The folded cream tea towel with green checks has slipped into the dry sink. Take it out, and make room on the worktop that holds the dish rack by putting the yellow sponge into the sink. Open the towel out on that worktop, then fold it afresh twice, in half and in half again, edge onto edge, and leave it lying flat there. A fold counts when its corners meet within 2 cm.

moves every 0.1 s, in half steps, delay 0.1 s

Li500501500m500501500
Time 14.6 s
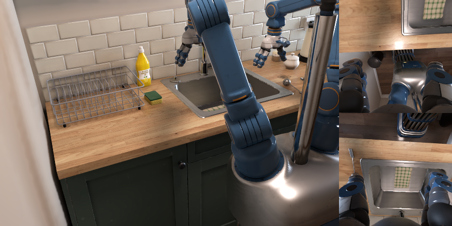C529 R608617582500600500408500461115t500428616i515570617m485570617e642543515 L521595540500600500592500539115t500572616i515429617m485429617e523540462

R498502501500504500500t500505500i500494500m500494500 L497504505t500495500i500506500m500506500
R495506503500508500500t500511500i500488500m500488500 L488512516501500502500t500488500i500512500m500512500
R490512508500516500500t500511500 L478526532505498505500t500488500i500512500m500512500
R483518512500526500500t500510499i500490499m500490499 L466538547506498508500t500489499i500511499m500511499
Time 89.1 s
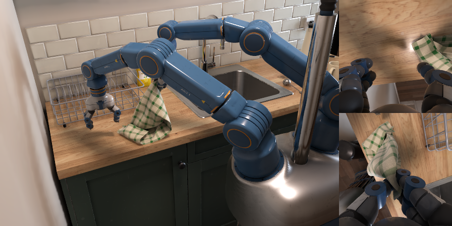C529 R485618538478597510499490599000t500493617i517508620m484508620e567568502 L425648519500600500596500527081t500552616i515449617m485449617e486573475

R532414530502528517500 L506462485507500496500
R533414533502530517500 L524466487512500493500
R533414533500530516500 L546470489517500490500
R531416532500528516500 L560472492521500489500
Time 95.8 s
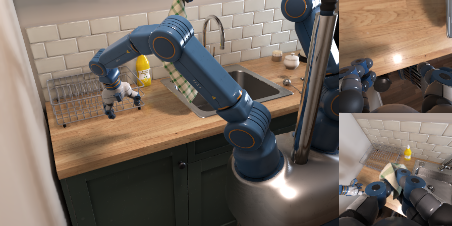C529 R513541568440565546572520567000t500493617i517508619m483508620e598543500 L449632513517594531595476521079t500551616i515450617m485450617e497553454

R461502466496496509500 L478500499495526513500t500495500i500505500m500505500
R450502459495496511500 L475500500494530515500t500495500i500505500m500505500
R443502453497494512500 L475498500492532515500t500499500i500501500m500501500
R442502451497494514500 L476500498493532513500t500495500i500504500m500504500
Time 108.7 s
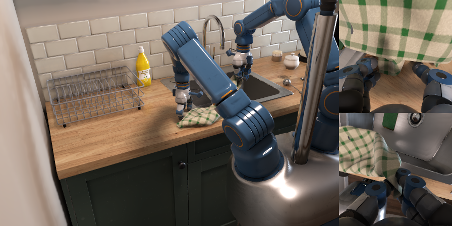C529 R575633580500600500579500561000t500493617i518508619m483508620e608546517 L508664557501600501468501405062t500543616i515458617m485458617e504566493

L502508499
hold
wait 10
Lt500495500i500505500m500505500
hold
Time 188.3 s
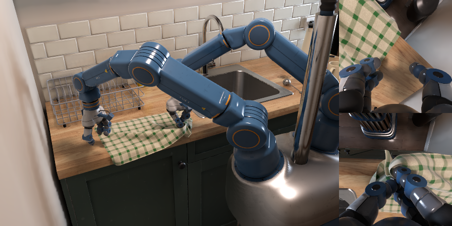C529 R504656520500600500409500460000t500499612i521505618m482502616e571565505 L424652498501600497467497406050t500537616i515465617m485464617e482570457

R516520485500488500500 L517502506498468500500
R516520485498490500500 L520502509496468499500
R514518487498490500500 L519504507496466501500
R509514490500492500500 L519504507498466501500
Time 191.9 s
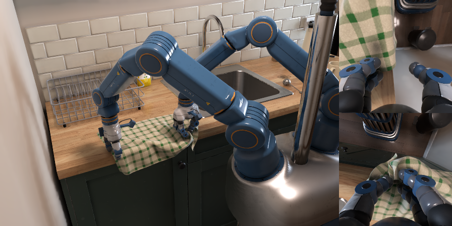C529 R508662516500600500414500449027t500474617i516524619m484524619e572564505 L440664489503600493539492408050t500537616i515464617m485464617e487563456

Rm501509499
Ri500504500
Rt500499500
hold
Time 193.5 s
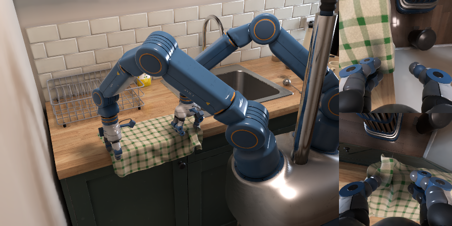C529 R510657516500600500414500449050t500463616i515536617m485536617e575561504 L440664489503600493539492408050t500537616i515464617m485464617e487563456

R497476503500518498500
R495488503498528500500
R496496501499532498500
R498500501500534498500
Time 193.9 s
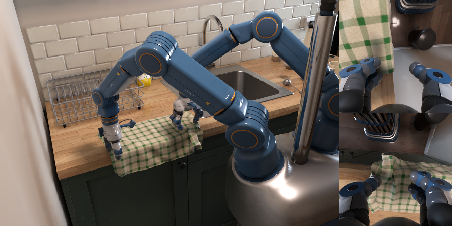C529 R509653517501600499406500465050t500463616i515536617m485536617e574560503 L440664489503600493539492408050t500537616i515464617m485464617e487563456

R496502501500536498500
R497502503499536498500
R497502503499536498500
R495500503500536498500
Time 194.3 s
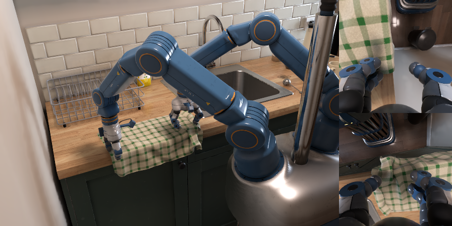C529 R508653517502600498400502492050t500463616i515536617m485536617e573561501 L440664489503600493539492408050t500537616i515464617m485464617e487563456

R496500501500534498500
R496502501499534498500
R495502503500536498500
R495500503500536498500
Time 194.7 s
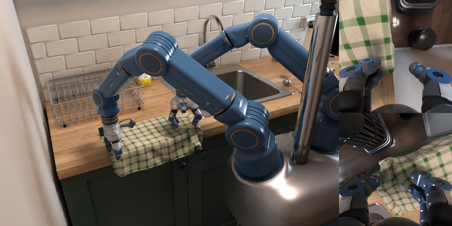C529 R507653518503600497402504519050t500463616i515536617m485536617e571563500 L440664489503600493539492408050t500537616i515464617m485464617e487563456

R498500501500534498500
R498502501501534496500
R497502503501534496500
R496500501500534498500
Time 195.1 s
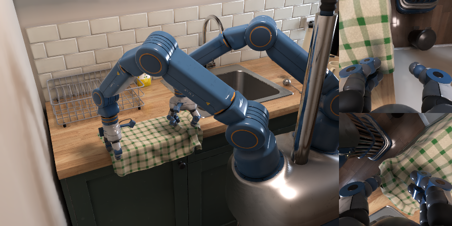C529 R506654518505600497409506542050t500463616i515536617m485536617e569564498 L440664489503600493539492408050t500537616i515464617m485464617e487563456

R496500501500526498500
R498500501500516498500
R500500502500510500500
hold
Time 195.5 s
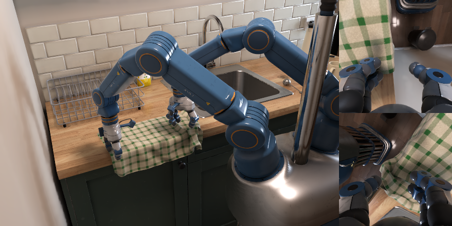C529 R506654519506600496420507559050t500463616i515536617m485536617e568565497 L440664489503600493539492408050t500537616i515464617m485464617e487563456

hold
R502502509503500503500e501496494
R502504519506500508500e506492493
R499508531513498515500 L502500500
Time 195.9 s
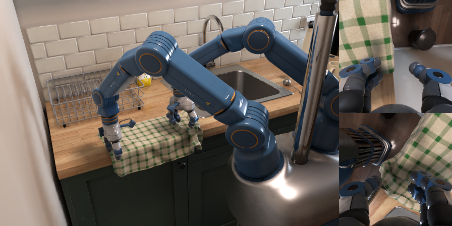C529 R506654520504600498421504561050t500463616i515536617m485536617e568565496 L440664489503600493539492408050t500537616i515464617m485464617e487563456

R497512545517498523500 L502500500
R499512547517500525500
R501514546517500523500
R502516535515500516500
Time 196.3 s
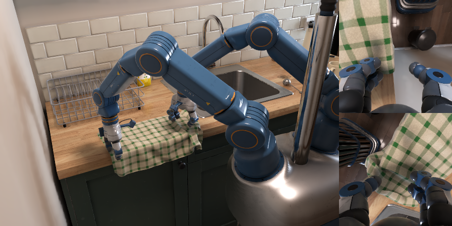C529 R505657530487599509421484560050t500463616i515536617m485536617e571561497 L440664489503600493539492408050t500537616i515464617m485464617e487563456

R504518519508500510500
R506520510
R509518506 L500500500
R513514505
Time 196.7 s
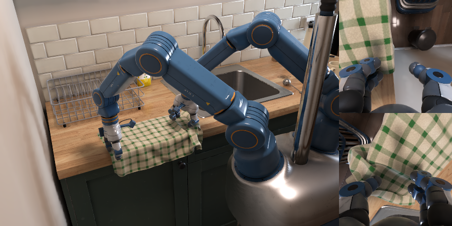C529 R506661534481597514423476559050t500463616i515536617m485536617e571562499 L440664489503600493539492408050t500537616i515464617m485464617e487563456

R517508506
R520504509 L499498498
R522502510 L495498497
R524500512 L493500496
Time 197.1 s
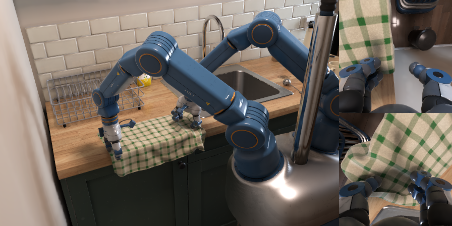C529 R510663536481597514423476559050t500463616i515536617m485536617e573560500 L440664489503600493539492408050t500537616i515464617m485464617e487563456

R524500512 L491502496
R522500512 L489500495
R522500510t500499500 L489498495
R522500510 L489498495
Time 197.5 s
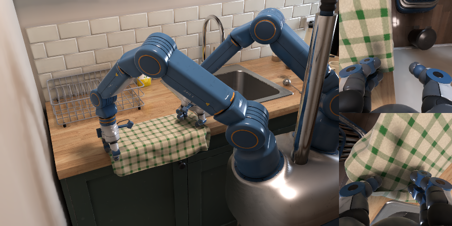C529 R515663539481597514423476559050t500463616i515536617m485536617e576558502 L437664488503600493539492408050t500537616i515464617m485464617e486564455

R520500511 L491500496
R517500508 L491500496
R511500505t500499500 L491498496
L493500496
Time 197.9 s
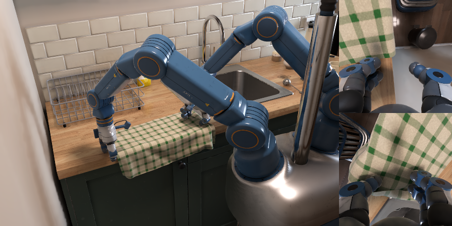C529 R519663541481597514423476559050t500463616i515536617m485536617e578557504 L435664487503600493539492408050t500537616i515464617m485464617e485565455

L497500497
hold
hold
hold
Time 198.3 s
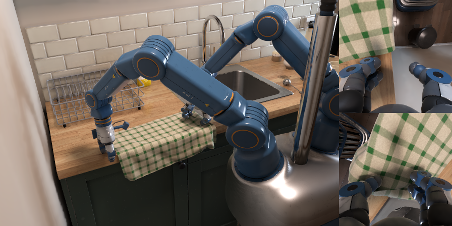C529 R519663541481597514423476559051t500463616i515536617m485536617e578557504 L434664487503600493539492408050t500537616i515464617m485464617e485565455

hold
hold
hold
hold
hold
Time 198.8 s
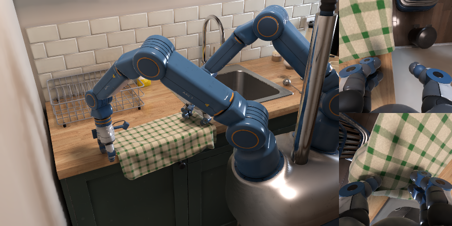C529 R519663541481597514423476559051t500463616i515536617m485536617e578557504 L434664487503600493539492408050t500537616i515464617m485464617e485565455

hold
hold
hold
hold
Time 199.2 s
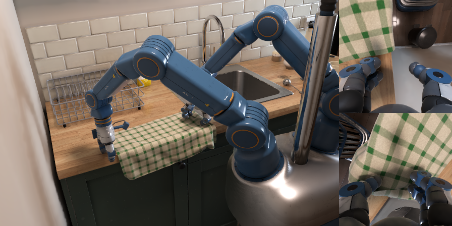C529 R519663541481597514423476559050t500463616i515536617m485536617e578557504 L434664487503600493539492408050t500537616i515464617m485464617e485565455

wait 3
Rt500500501
hold
L502498500
L517490506
R500502500t500499500 L537482515
L558484524
L571492530
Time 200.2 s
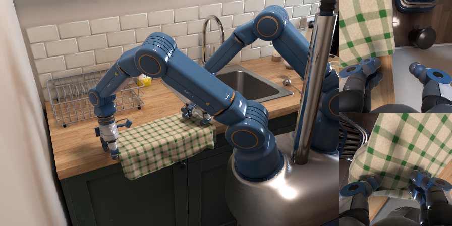C529 R519663541481597514423476559050t500463616i515536617m485536617e578557504 L440662489503600493539492408050t500537616i515464617m485464617e489561455

R500504500 L571500530
L566504526
L543512517
L518518509
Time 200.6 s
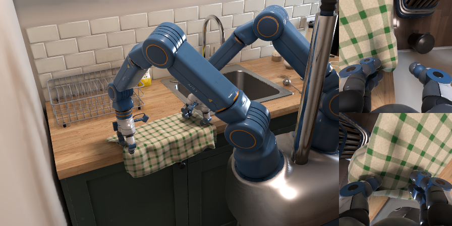C529 R519663541481597514423476559050t500463616i515536617m485536617e578557504 L455662495503600493538492408050t500537616i515464617m485464617e493557457

R500502500 L505514503
Rt500498500
hold
hold
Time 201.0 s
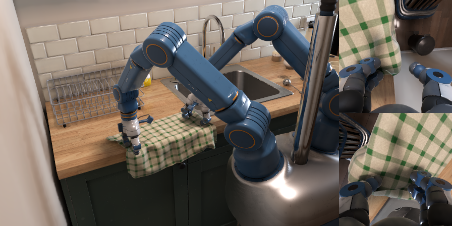C529 R519663541481597514423476559050t500463616i515536617m485536617e578557504 L456664496503600493539492408050t500537616i515464617m485465617e493558458

hold
hold
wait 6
R500502502 L499500504m501499500
R497502503 L496502507
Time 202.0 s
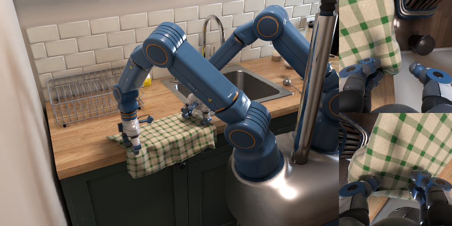C529 R519663541481597514423476559050t500463616i515536617m485536617e578557504 L456664496503600493539492408050t500537616i515464617m485465617e493558458

R496502507 L495502513
R496502509 L494500517
R494502509 L494500517m500498501
R494502509 L492500517
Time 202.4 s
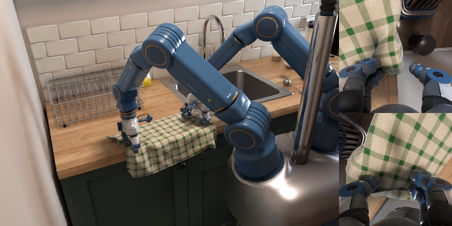C529 R519663542481597514423477559051t500462616i515536617m485536617e577558505 L455664499503600493538492408050t500537616i515465617m485465617e492559460

R494502509 L493502513
Rt500500501 L496502509
R499502504
Lm499498501
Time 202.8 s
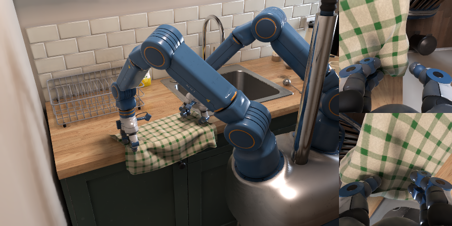C529 R518663543481597514423477559051t500462616i515536617m485536617e577559506 L454664502503600493539492408050t500537616i515465617m485465617e491560461

hold
Lm499497501
Rt500501500
hold
